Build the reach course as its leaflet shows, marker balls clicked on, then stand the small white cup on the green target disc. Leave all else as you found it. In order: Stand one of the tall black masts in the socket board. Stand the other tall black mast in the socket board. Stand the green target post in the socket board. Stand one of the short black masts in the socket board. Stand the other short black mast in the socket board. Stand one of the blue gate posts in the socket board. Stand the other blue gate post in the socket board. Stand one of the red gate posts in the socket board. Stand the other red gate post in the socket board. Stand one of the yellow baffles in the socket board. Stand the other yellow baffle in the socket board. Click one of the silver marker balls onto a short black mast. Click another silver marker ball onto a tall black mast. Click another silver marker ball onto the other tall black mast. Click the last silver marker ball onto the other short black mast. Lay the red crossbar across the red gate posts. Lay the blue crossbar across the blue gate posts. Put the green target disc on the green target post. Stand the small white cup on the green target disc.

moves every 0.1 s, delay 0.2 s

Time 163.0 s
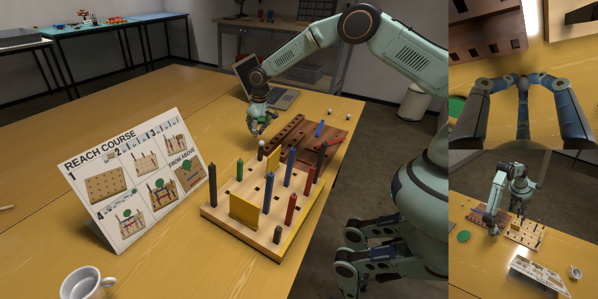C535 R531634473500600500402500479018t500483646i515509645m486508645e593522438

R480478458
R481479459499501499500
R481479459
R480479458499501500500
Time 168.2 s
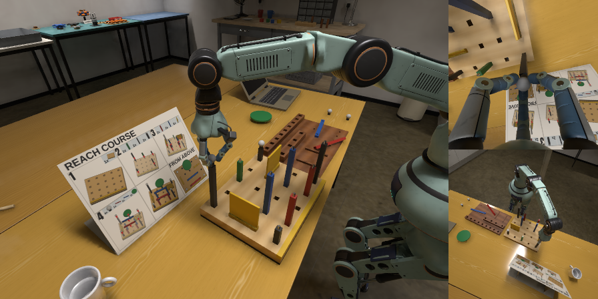C535 R490602387503600500401503486018t500483645i515509645m486509646e575536393

R500506500
R500507500
R499500500
R499497500
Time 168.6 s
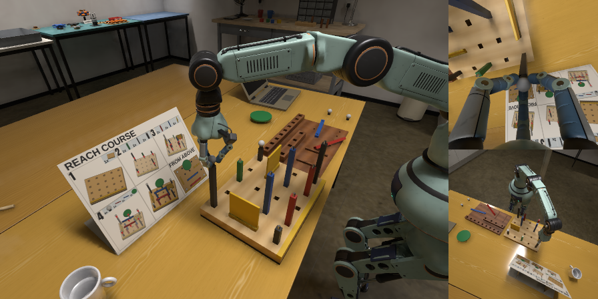C535 R490603387503600500401503486017t500484645i515509645m486509646e575536393

Rt500507497m509496495
hold
hold
hold
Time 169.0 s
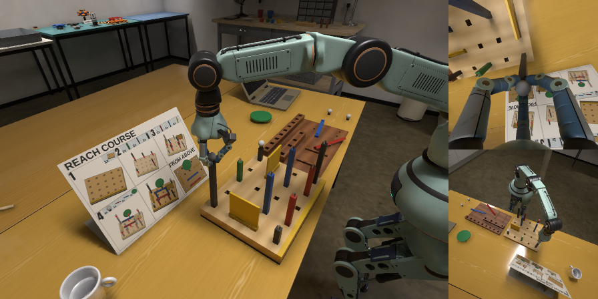C535 R490603387503600500401503486010t500486644i511507644m490506644e575536393

Rt500503499i495497498m505498498
Rt500499500i499500500m500499500
Rt500498500i502501500m498501500
Rt500496500i503502500m497502500
Rt500489500i510506500m489507500
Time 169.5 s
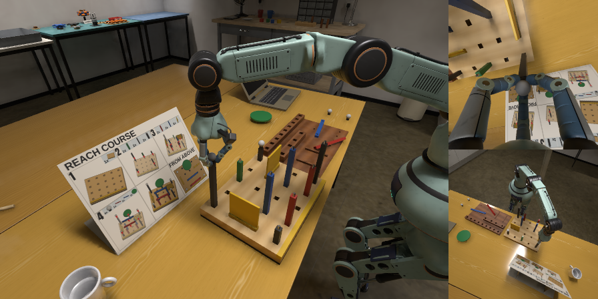C535 R490603387503600500401503486012t500485645i512507644m489507645e575536393

Rt500488501i511506501m488507501
Rt500491502i509505502m490505502
hold
R500495500m498501501
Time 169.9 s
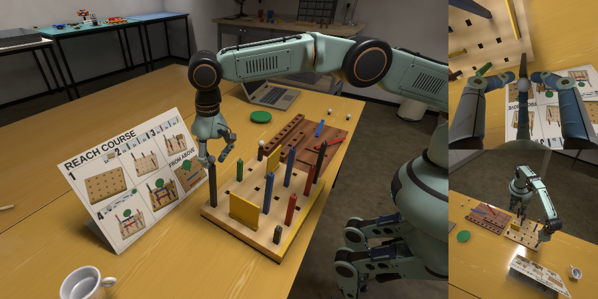C535 R490603387503600500401503486035t500474645i521513645m479513645e575536393

R500485500
R507479508i501500500
R519480521500501500500
R532487535
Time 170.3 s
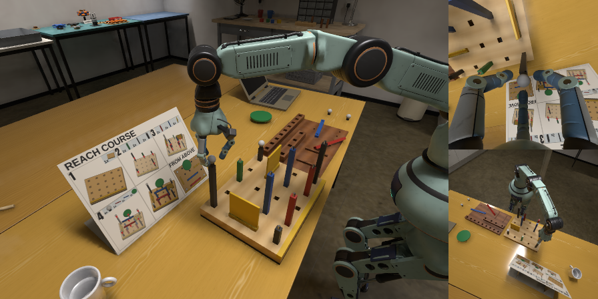C535 R490599387503600500401503486040t500471647i524514646m476514646e575536393

R540496543500501500500
R543504547500501500500
R544508548500502500500
R544510548
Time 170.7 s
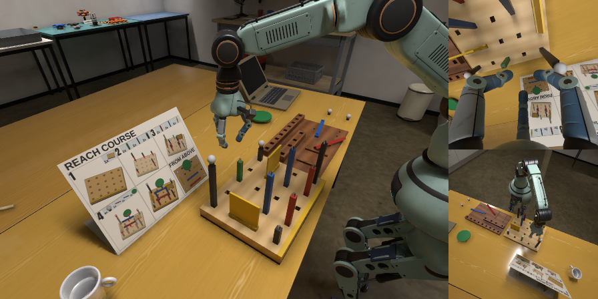C535 R507595406502600500401502487041t500471647i525514646m476514646e590510404

R543511548500501499500
R543512548501501499500
R544513548501502500500
R544513548
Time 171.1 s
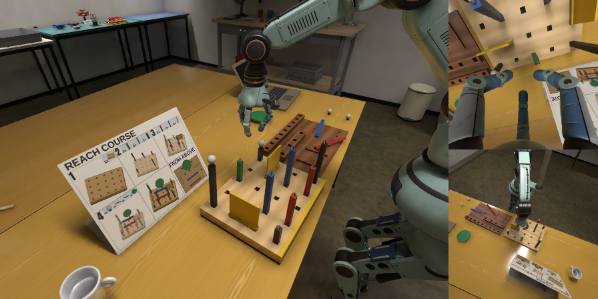C535 R524600425502600500401502489041t500471647i525514646m476514646e599501411

R542513547500501499500
R542514547500501499500
R543514547501502499500
R544514548
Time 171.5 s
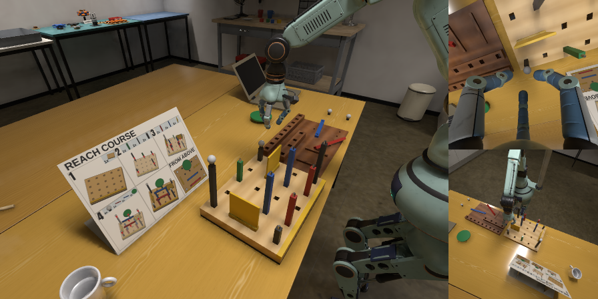C535 R543606446501600500400501492041t500471647i525514646m476514646e609495419

R543514548501501500500
R543514548501502500500
R542514547
R543515548500501500500
